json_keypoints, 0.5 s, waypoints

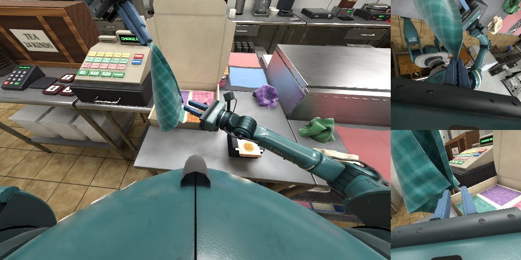R 472 23 171, 51 86 -1, 86 -51 0, 22. L 449 115 392, -40 -53 -75, 13 -84 52, 2. Base. Head 0 52. Camera 104 0 496, 62 0 -79, 0 -100 0
{"right": {"points": [410.5, -80.7, 172.0, 453.6, 33.3, 171.3, 489.9, 11.7, 171.3]}, "left": {"points": [497.7, 178.4, 482.0, 450.5, 106.1, 398.0, 447.8, 124.5, 386.5]}, "base": [0.0, 0.0, 0.000], "head": [0.001, 0.908]}

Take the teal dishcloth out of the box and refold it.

{"right": {"points": [419.6, -71.3, 177.9, 464.5, 41.6, 177.1, 497.3, 22.1, 177.1]}, "left": {"points": [497.8, 178.5, 482.0, 450.5, 106.7, 397.6, 447.9, 123.8, 387.0]}, "base": [-0.2, 0.0, 0.000], "head": [-0.002, 0.906]}
